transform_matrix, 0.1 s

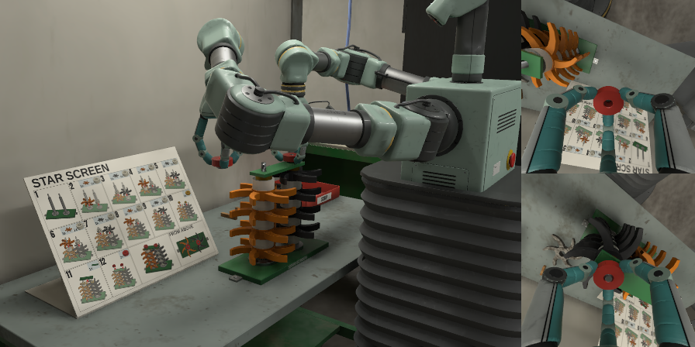R 402 115 1036, 0 0 -100, -6 100 0, 36, tips 0 -25 146, 24 13 146, -22 13 146. L 392 390 1078, 0 0 -100, -76 65 0, 36, tips 0 27 145, 23 -13 146, -22 -12 146. Base. Camera -349 1233 1331, 59 -77 -25, -80 -61 1
right matrix: -0.998 -0.062 0.001 0.402 -0.062 0.998 0.000 0.115 -0.001 0.000 -1.000 1.036; gripper: 0.036; thumb: 0.000 -0.025 0.146; index: 0.024 0.013 0.146; middle: -0.022 0.013 0.146
left matrix: -0.647 -0.763 0.001 0.392 -0.763 0.647 -0.003 0.390 0.001 -0.003 -1.000 1.078; gripper: 0.036; thumb: 0.000 0.027 0.145; index: 0.023 -0.013 0.146; middle: -0.022 -0.012 0.146
base: 0.000 0.000 0.000

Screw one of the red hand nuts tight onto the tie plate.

right matrix: -0.944 0.330 -0.001 0.402 0.330 0.944 -0.002 0.115 0.000 -0.002 -1.000 1.037; gripper: 0.021; thumb: 0.000 -0.006 0.137; index: -0.003 0.000 0.132; middle: 0.002 -0.001 0.132
left matrix: -0.646 -0.763 0.001 0.392 -0.763 0.646 -0.003 0.391 0.001 -0.003 -1.000 1.078; gripper: 0.022; thumb: 0.001 0.006 0.136; index: -0.001 0.006 0.131; middle: -0.002 -0.001 0.135
